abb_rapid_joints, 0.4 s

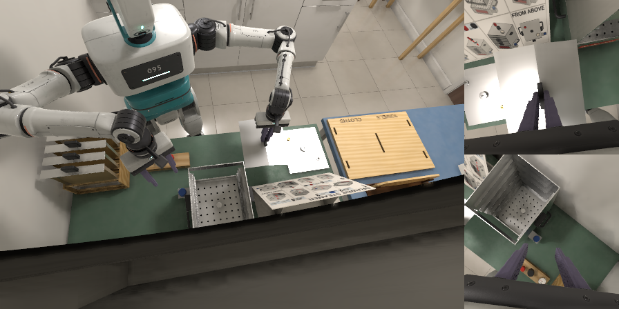R joints 127 30 -107 96 -66 84 -128, 479 -118 355, 17 3 -99, 17 -99 0, 64. L joints 86 66 -84 106 88 -88 19, 457 327 187, 8 -3 -100, -37 -93 0, 12. Torso joints 374. Base. Camera 748 -73 1056, -31 25 -92, 48 88 8
T_ROB_R: MoveAbsJ [126.9,30.3,-107.1,96.1,-66.2,83.6,-128.5], vmax, fine, tool0;
T_ROB_R: g_MoveTo 63.9;
T_ROB_L: MoveAbsJ [86.4,65.8,-84.4,106.4,87.7,-87.8,18.5], vmax, fine, tool0;
T_ROB_L: g_MoveTo 11.6;
Set_torso [374.1];
Set_base [0.0,0.0,0.0];

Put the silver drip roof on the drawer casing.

T_ROB_R: MoveAbsJ [127.0,30.3,-107.0,96.0,-66.1,83.7,-128.6], vmax, fine, tool0;
T_ROB_L: MoveAbsJ [96.1,63.5,-81.9,104.5,94.5,-97.6,19.5], vmax, fine, tool0;
T_ROB_L: g_MoveTo 0.5;
Set_torso [372.6];
Set_base [0.0,0.1,0.0];
